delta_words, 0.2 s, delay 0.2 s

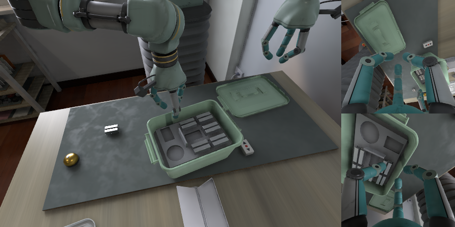R -24 378 349, 2 100 -5, -29 5 96, 38, tips 0 -38 146, 19 11 146, -18 11 146. L 295 293 452, 0 100 0, 35 0 -94, 23, tips 0 20 146, 17 -10 146, -17 -10 146. Base. Camera 554, -5 76 64, 100 7 0

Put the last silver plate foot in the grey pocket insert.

R left 112 down 7 away 19 tipaway 1 cw 3 tipleft 1 close 1t500500500i500500500m500500500 L right 0 tipaway 0t500500499i500500500m500500500 B500500500
